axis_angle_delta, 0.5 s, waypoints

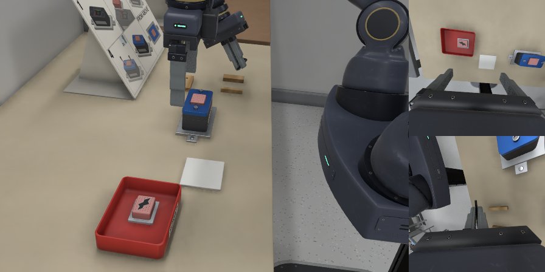R 376 -241 94, -52 21 -83, 82 -15 -55, 4. L 460 174 233, 0 0 -100, -1 -100 0, 110. Base. Camera 376 770 521, 6 -84 -54, -99 -12 6

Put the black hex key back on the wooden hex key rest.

right position: -0.4 -3.8 -3.8; rotation: -0.33 -0.34 0.88 16.7; gripper: 0.0
base: 0.0 0.0 0.1
